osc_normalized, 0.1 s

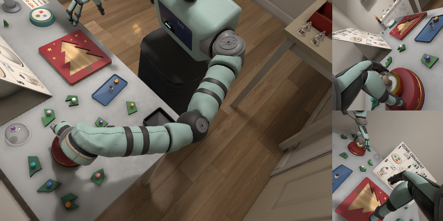R 459 -111 198, 0 0 -100, 100 0 0, 81, tips 13 -10 103, 18 89 104, 3 90 105. L 693 155 59, 0 0 -100, -17 98 0, 68, tips 13 1 105, 18 -80 105, 3 -79 105. Base. Camera 754 443 725, -45 -26 -85, -74 64 20

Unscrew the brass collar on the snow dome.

[0.000, 0.000, 0.000, 0.000, 0.000, 0.000, -1.00, 0.000, 0.000, 0.000, 0.000, 0.000, 0.000, 0.000, 0.000, 0.000, 0.000, 0.000, 0.000, 0.000, 0.000, 0.000, -0.31, 0.000, -0.023, 0.000, 0.000, 0.019, 0.000, 0.000, 0.019, 0.000, 0.000, 0.000, 0.000]
